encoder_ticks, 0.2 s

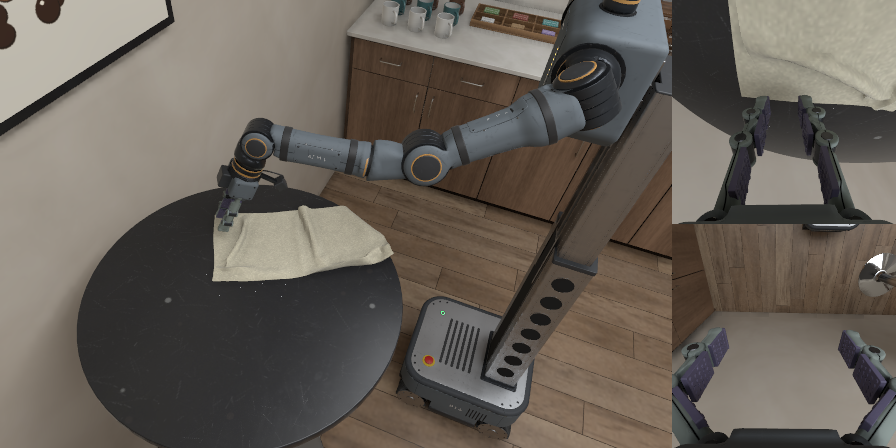R joints 4 143 113 142 -76 14, 402 -337 1417, 0 0 -100, 0 100 0, 106. L joints 53 22 41 6 -74 22, 700 472 1119, 34 22 -91, -61 79 -3, 29. Torso joints 942. Camera 223 1088 1908, 22 -65 -73, -93 -38 5
2090,3677,3329,3661,1188,2204,106,2654,2293,2519,2114,1212,2303,29,942

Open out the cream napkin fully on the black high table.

2091,3676,3330,3660,1187,2205,106,2705,2279,2404,2067,1246,2330,29,942
